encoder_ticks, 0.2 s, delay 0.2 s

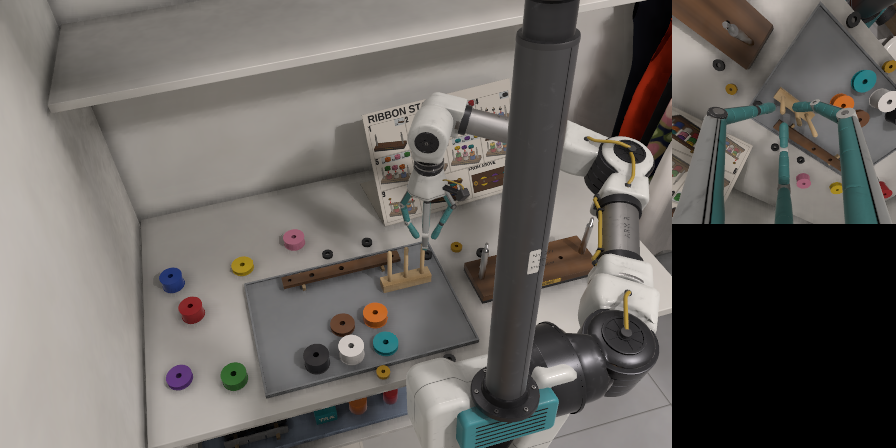R joints 106 37 -86 95 -82 99 141, 537 -96 157, -1 0 -100, -13 99 0, 30, tips 0 -22 199, 19 11 200, -19 11 200. Torso joints 254. Base. Camera -339 273 1133, 70 -13 -70, -25 -97 -7
3251,2469,1071,3126,1110,3175,3652,30,0,-22,199,19,11,200,-19,11,200,254,0,0,2048

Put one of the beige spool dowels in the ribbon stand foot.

3249,2461,1070,3117,1104,3171,3649,30,0,-22,200,19,11,200,-19,11,200,254,0,0,2048
